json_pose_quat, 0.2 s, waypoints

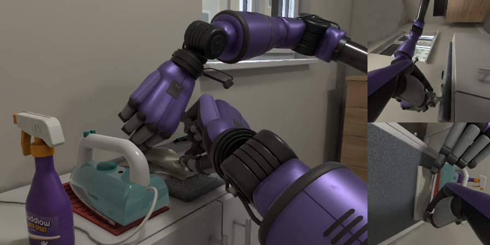R 1025 -406 873, 59 -47 -65, 22 87 -43, 0, tips 26 71 218, 30 92 221, 11 78 110, -18 75 98, -39 73 89. L 888 -272 878, 53 -70 -48, 45 71 -54, 0, tips 26 -70 216, 30 -92 217, 11 -79 110, -18 -75 98, -39 -73 89. Camera 949 470 1112, -6 -98 -20, -100 7 -1
{"right": {"position": [1.025, -0.406, 0.873], "rotation": [0.334, 0.032, 0.908, -0.249], "gripper": 0.000, "thumb": [0.026, 0.071, 0.218], "index": [0.030, 0.092, 0.221], "middle": [0.011, 0.078, 0.110], "ring": [-0.018, 0.075, 0.098], "little": [-0.039, 0.073, 0.089]}, "left": {"position": [0.888, -0.272, 0.878], "rotation": [0.360, 0.109, 0.852, -0.364], "gripper": 0.000, "thumb": [0.026, -0.070, 0.216], "index": [0.030, -0.092, 0.217], "middle": [0.011, -0.079, 0.110], "ring": [-0.018, -0.075, 0.098], "little": [-0.039, -0.073, 0.089]}}

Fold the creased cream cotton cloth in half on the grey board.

{"right": {"position": [1.022, -0.411, 0.879], "rotation": [0.339, 0.035, 0.908, -0.245], "thumb": [0.029, 0.100, 0.206], "index": [0.034, 0.061, 0.208], "middle": [0.011, 0.079, 0.110], "little": [-0.037, 0.072, 0.090]}, "left": {"position": [0.883, -0.278, 0.888], "rotation": [0.368, 0.116, 0.851, -0.356], "thumb": [0.029, -0.092, 0.208], "index": [0.033, -0.073, 0.209], "middle": [0.011, -0.078, 0.110], "ring": [-0.018, -0.075, 0.097], "little": [-0.037, -0.073, 0.090]}}
